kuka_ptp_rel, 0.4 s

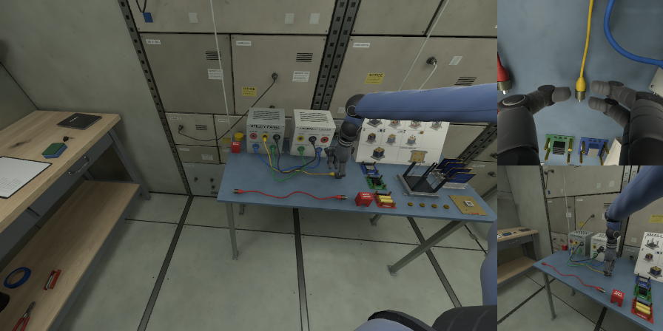R joints 99 57 -123 88 -66 4 132, 763 -559 32, -1 -3 -100, 98 -19 0, 28, tips 0 -26 159, 15 25 160, -15 24 160. Torso joints 755. Base. Camera 135 -25 759, 71 -11 -70, -16 -99 -1

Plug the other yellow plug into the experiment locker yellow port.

PTP_REL {A1 -0.26, A2 -0.01, A3 0.13, A4 -0.14, A5 0.03, A6 -0.04, A7 0.89}
GRIP(28.3)
